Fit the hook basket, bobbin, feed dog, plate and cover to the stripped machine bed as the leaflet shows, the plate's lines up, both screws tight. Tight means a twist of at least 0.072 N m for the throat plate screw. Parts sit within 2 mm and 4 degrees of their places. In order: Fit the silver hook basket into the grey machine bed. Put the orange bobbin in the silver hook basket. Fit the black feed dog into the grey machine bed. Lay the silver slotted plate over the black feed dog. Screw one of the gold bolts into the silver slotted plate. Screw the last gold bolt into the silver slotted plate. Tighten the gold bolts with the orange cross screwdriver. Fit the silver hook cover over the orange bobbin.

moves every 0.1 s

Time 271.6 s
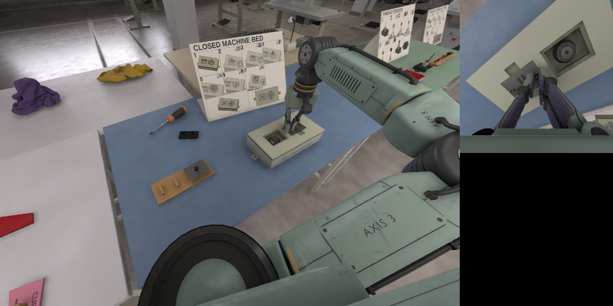C551 R553606367500600500402500518008e573550279 E487551

R503500499499560500500
R503500498499560500500
R502500498500560500500e502502497
R502500497500559500500
R501500497500560500500
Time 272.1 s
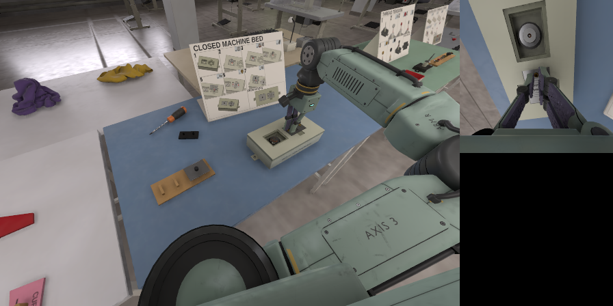C551 R554606366499600500462500592008e574550278 E487551

R500500497499559500500e501501498
R500500497499559500500
R499500497500559500500
R498500497500558500500
R498500498499547500500e500500500
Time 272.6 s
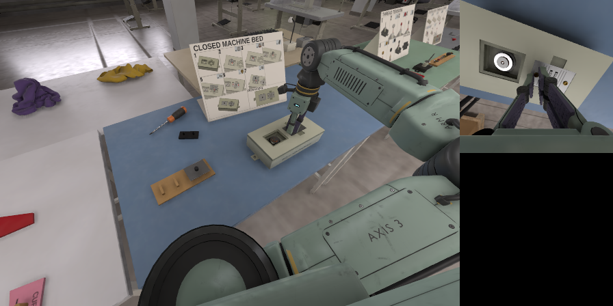C551 R554606365500600500571500571008e574548276 E487551

R499500499499535500500
R499500500500519500500
R500500500500507500500
hold
hold
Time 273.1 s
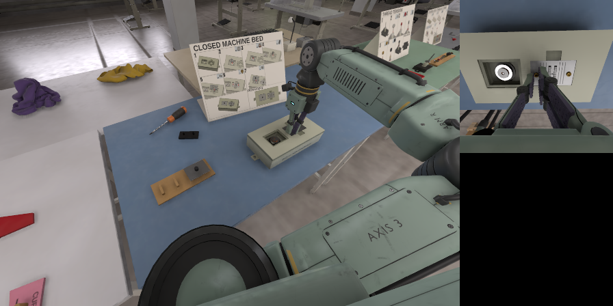C551 R554606364500600500586500551008e574548276 E487551

R500500500500500500514
R500500500500500500506
hold
hold
R500500500500498500500
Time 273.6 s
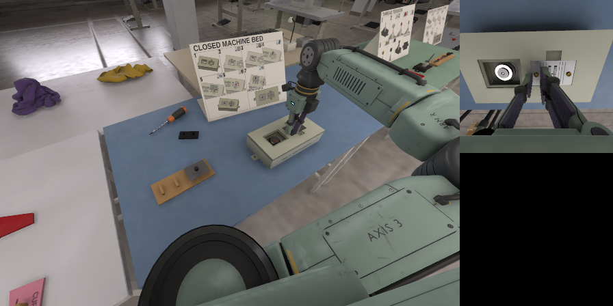C551 R554606364500600500586501551014e574548276 E487551

R500500500500488500500
R501500501500476500500
R502500502501461500500e503510502
R501500502500450500500
R501500502500445500500e503512504
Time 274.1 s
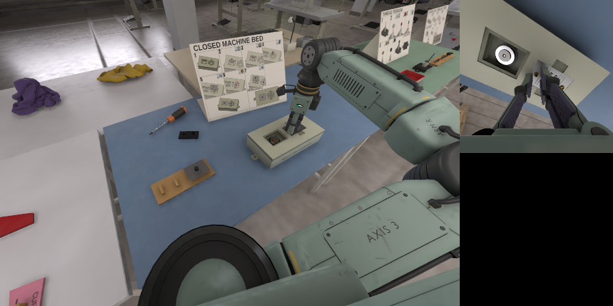C551 R554606365500600500537500593014e575552277 E487551

R500501503500443500500
R501501503500444500500e502511504
R500500503500444500500
R499500503500445500500e501510504
R498500503500444500500
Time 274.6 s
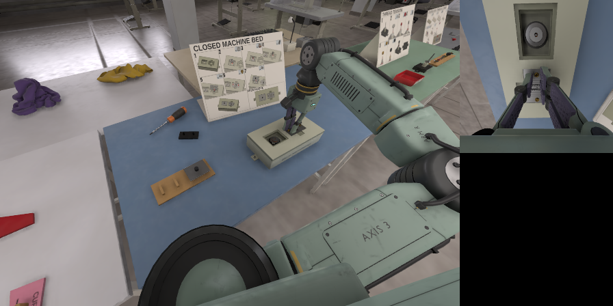C551 R554606366500600500439500579014e576559280 E487551

R497500502500443500500e500508504
R497501501500444500500
R497500501501443500500e501508502
R498500501501444500500
R498500500500444500500e500505503
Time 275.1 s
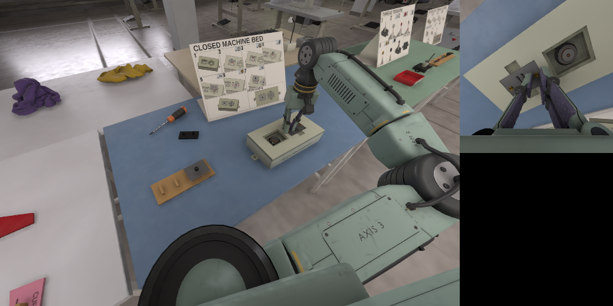C551 R553606367499600500401499488014e577564281 E487551

R497500499500444500500e499496501
R497500499500445500500e499491498
R498500498500443500500
R499500497500443500500e501505500
R499501497500444500500
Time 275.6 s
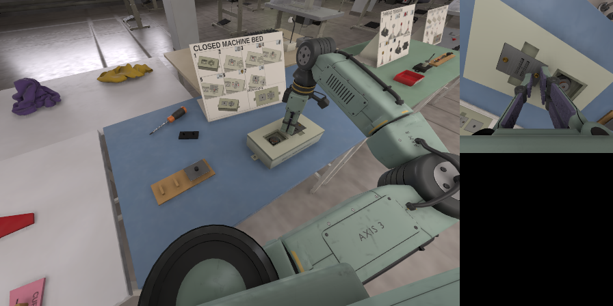C551 R552606366500600500460499408014e576563281 E487551

R499500497501444500500e500494497
R499500497501444500500e500491496
R500500497500445500500
R501500498500445500500e502508499
R502500498500444500500e501498496
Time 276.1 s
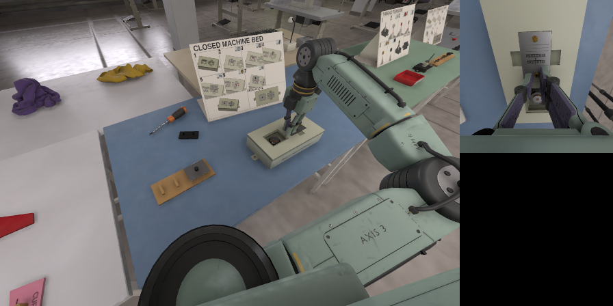C551 R552606365500600500559500419014e577564280 E487551

R502500498500443500500e500491495
R502500498500444500500
R503500499500446500500e501505500
R503500500500455500500
R502500500500468500500
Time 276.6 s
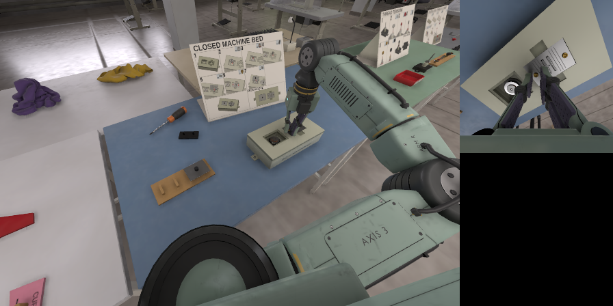C551 R553606364500600500600500499014e577564279 E487551

R500501500500483500500
R500500500500494500500
hold
R500500500
R500500500500501500486
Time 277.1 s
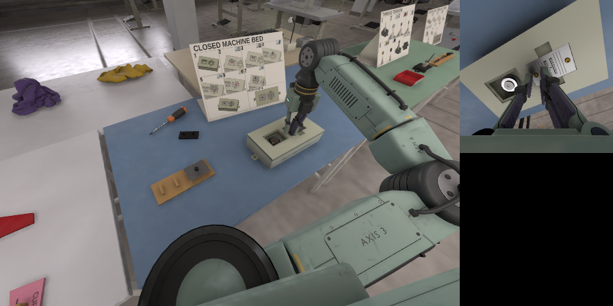C551 R553606364500600500600500509014e578565279 E487551

hold
R500500500
hold
hold
hold
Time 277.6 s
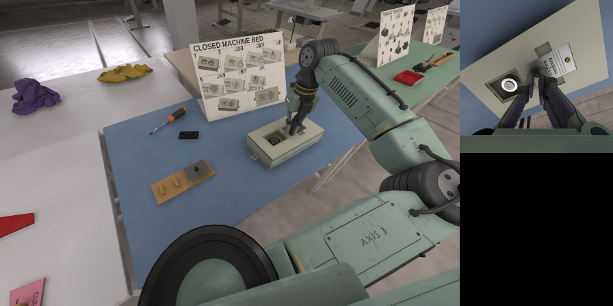C551 R553606364500600500600500508008e578565279 E487551

R500500500500502500500e500497498
R500500500500511500500e500495497
R499500500500524500500
R498500500500539500500e499493499
R498500501500550500500
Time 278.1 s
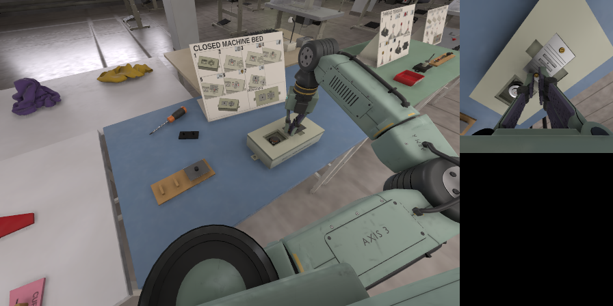C551 R553606364500600500594500465008e577563279 E487551

R498500501500555500500e498491500
R498500502500556500500
R498500502500557500500e497488501
R499500503500556500500
R499500503500557500500e497489500
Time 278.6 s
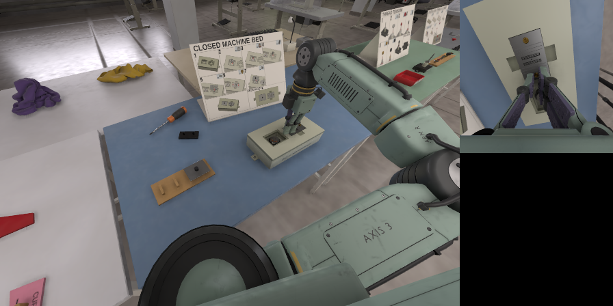C551 R552607365500600500528500404008e576558279 E487551

R500500503500556500500e496488501
R501500503500557500500
R501500503500557500500e496488501
R502500503500556500500
R502500502500556500500e495486500
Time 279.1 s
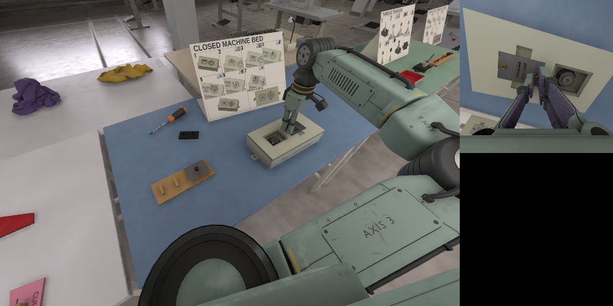C551 R552606367500600500424500435008e574552279 E487551

R503500502500556500500
R503501501500557500500e500500501
R503501501500556500500
R503501500499556500500
R503501499499556500500e501502499
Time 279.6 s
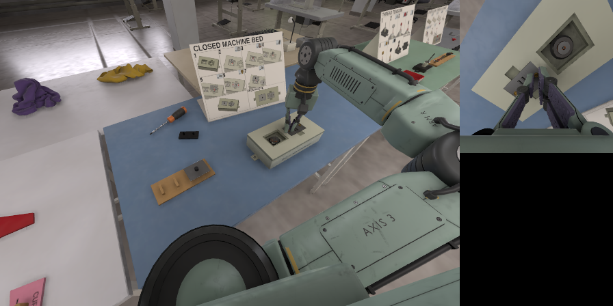C551 R554607367500600500405500533008e574550279 E487551

R503501499500557500500
R502501498500555500500
R502501498500556500500e501501497
R501501497500556500500
R501501497499556500500e501501498
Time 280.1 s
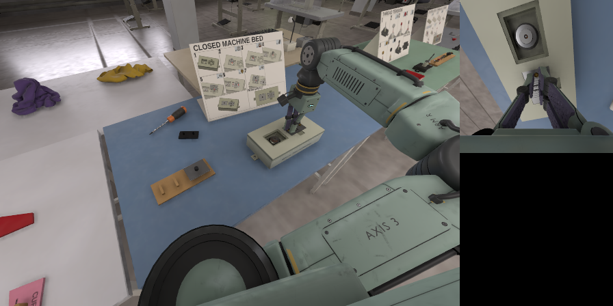C551 R555606366500600501479499598008e574550277 E487551

R500501497499556500500e502503499
R500501497499557500500
R499501497500556500500e497490497
R499501498500555500500
R499501498500546501500e496488498
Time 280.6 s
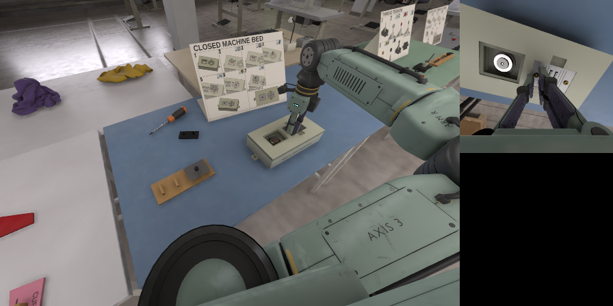C551 R554606365500600500572500569008e573547276 E487551

R499501499500532500500e499496499
R499501500499517500500
R500501500499506500500
R500501500500501500500
hold
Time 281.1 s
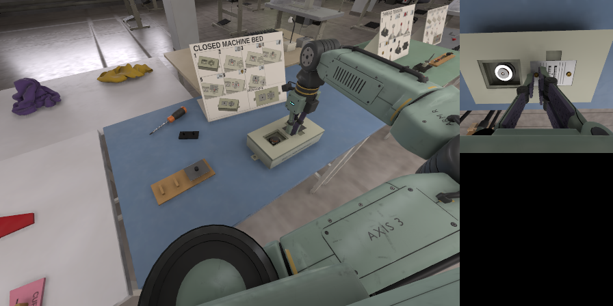C551 R554607364500600500586500551008e573546276 E487551

hold
R500501500500499500514
R500501500500499500506
hold
hold
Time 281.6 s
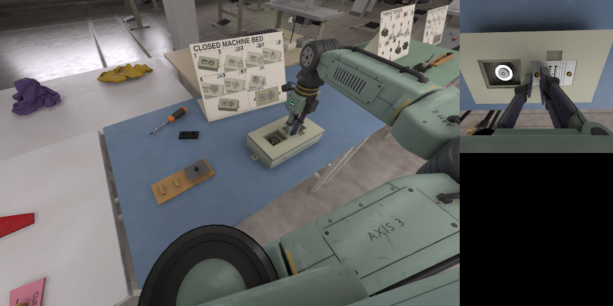C551 R554607364500600500586500551014e573546276 E487551

R501501501500498500500
R501501501500488500500
R501501501500476500500
R501500502500461500500
R502500503500450500500e503511503
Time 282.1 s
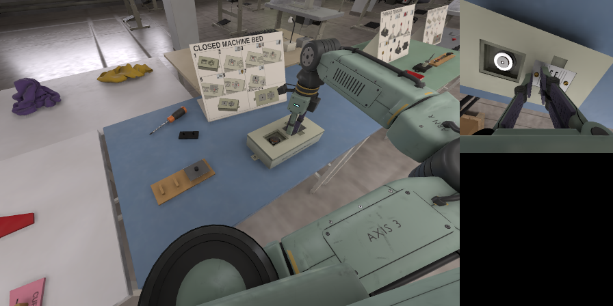C551 R554607365500600500564500577014e574549277 E487551

R501500503500445500500
R500501503500443500500e503513504
R500501504500443500500
R500501504500443501500e502512504
R499501503500443501500e502512504
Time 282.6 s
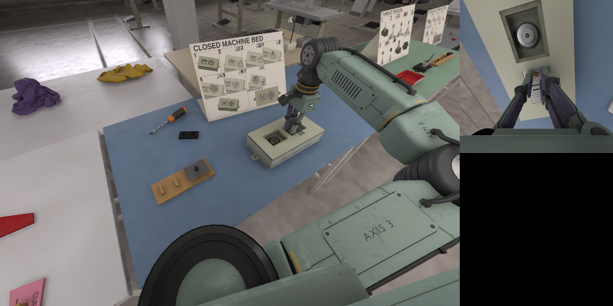C551 R555606366500600500458500591014e575555279 E487551

R498501502500443500500
R497501502500444500500e501510504
R497501502500444500500
R497501502500443500500e501508502
R497500501500444500500
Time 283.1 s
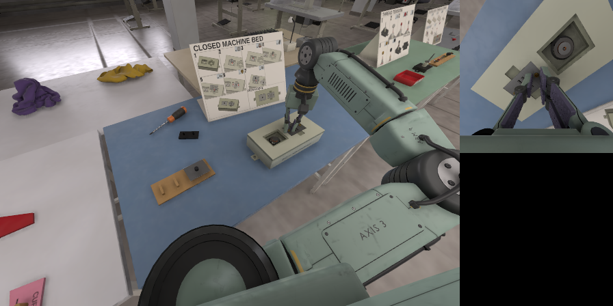C551 R553607367500600500400500509014e576561281 E487551

R497500500500443500500e501507501
R497501499500445500500
R497500498500443500500e501506500
R497500499500444500500e500495497
R499500498500444500500e500492496
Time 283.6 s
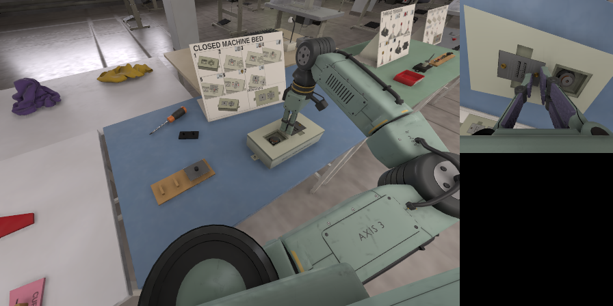C551 R552607367500600500442500419014e576563281 E487551

R499500497500444500500
R499501497500444500500e502507498
R500500497500444500500e501502498
R501500497500444500500e500492496
R501501498500444500500e501496495
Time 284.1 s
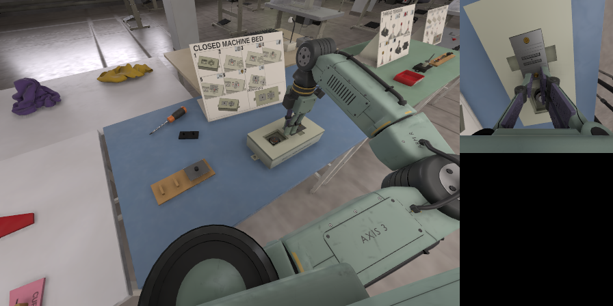C551 R552607365500600500540500408014e577563280 E487551

R501500498500444500500e501503499
R502500498500444500500
R503500498500444500500e502508499
R503501499500445500500
R502500500500456500500e501505499
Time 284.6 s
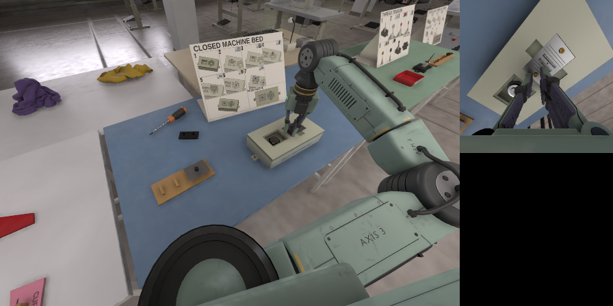C551 R553607364500600500599500485014e578566280 E487551

R501501500500469501500
R501500500500482500500
hold
hold
hold
R500500500500500500486
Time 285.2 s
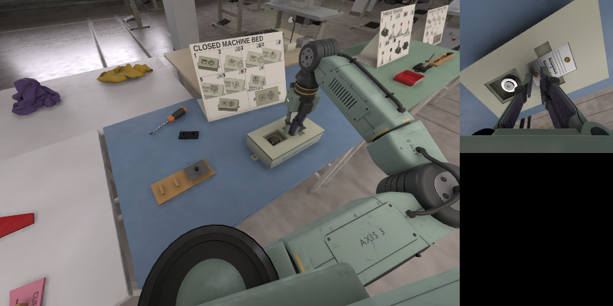C551 R553607364500600500600500508014e578567280 E487551

hold
hold
hold
hold
hold
